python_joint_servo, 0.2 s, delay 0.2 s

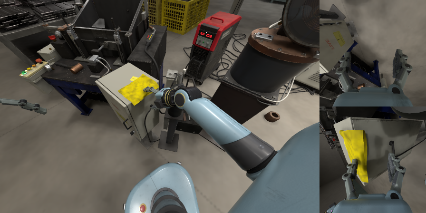R joints -17 -2 103 18 -37 -116, 436 -183 793, 75 20 -62, -60 -16 -78, 78. L joints 26 0 87 0 -112 0, 501 241 891, 0 0 -100, 0 100 0, 104. Torso joints 526. Camera 132 -40 1194, 48 -32 -82, -55 -84 0
right.servo_j([-0.291, -0.038, 1.795, 0.321, -0.641, -2.030])
right.gripper.move(0.078)
left.servo_j([0.449, -0.001, 1.519, -0.002, -1.955, 0.000])
left.gripper.move(0.104)
torso.move(0.526)

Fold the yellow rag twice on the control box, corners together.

right.servo_j([-0.307, -0.042, 1.774, 0.430, -0.498, -2.127])
right.gripper.move(0.070)
